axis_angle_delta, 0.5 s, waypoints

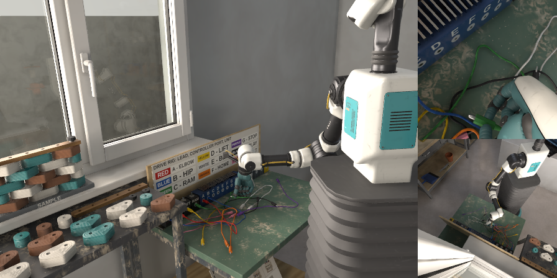R 376 -432 56, 37 39 -84, -36 -77 -52, 0, tips 18 35 106, 19 55 108, 7 45 63, -10 42 56, -22 41 51. Base. Camera 469 944 783, 1 -95 -30, -100 0 -4

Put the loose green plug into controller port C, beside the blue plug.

position: 3.0 -0.7 0.2; rotation: -0.12 -0.23 -0.97 20.7; gripper: 0.0; thumb: 0.3 2.2 -1.5; index: 0.5 -2.2 -1.8; middle: 0.0 0.0 0.0; ring: 0.0 0.0 0.0; little: 0.0 0.0 0.0
base: 0.0 0.0 0.0
